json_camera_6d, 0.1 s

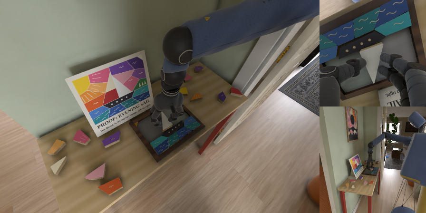R 24 57 681, -7 60 79, -98 11 -17, 25, tips 0 -25 176, 15 23 179, -15 21 177. Base. Camera 629, 7 -60 -80
{"arm": {"position": [0.024, 0.057, 0.681], "rotation": [0.187, 0.790, -0.584, -0.980, 0.109, -0.166], "gripper": 0.025, "thumb": [0.000, -0.025, 0.176], "index": [0.015, 0.023, 0.179], "middle": [-0.015, 0.021, 0.177]}, "base": [0.000, 0.000, 0.000]}

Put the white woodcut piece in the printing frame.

{"arm": {"position": [0.023, 0.057, 0.681], "rotation": [0.192, 0.789, -0.583, -0.979, 0.113, -0.170], "gripper": 0.010, "thumb": [0.000, -0.019, 0.174], "index": [0.015, 0.016, 0.176], "middle": [-0.015, 0.020, 0.177]}, "base": [0.000, 0.000, 0.000]}
